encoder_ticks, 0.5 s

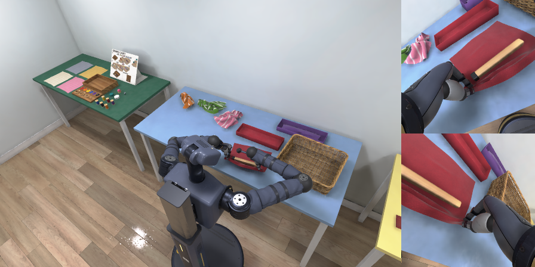R joints 92 40 -94 121 59 -90 78, 483 -140 64, -12 -17 -98, 99 0 -13, 0, tips 15 40 126, 17 53 126, 6 44 67, -10 41 60, -22 41 54. L joints 60 38 -62 126 48 -95 77, 463 82 55, -13 -17 -98, -99 0 13, 0, tips 16 -40 125, 17 -54 126, 6 -45 63, -10 -43 56, -22 -41 51. Torso joints 580. Base. Camera -466 -513 1336, 55 48 -69, 58 -81 -10
3095,2508,977,3427,2718,1019,2931,0,15,40,126,17,53,126,6,44,67,-10,41,60,-22,41,54,2732,2479,1348,3477,2592,969,2921,0,16,-40,125,17,-54,126,6,-45,63,-10,-43,56,-22,-41,51,580,0,0,2048

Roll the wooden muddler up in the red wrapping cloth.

3108,2485,974,3337,2760,1048,2867,0,16,51,123,18,44,123,6,44,67,-10,41,59,-21,41,54,2751,2460,1360,3403,2630,977,2880,0,16,-54,120,19,-40,122,6,-45,63,-10,-42,56,-21,-41,51,580,0,0,2048
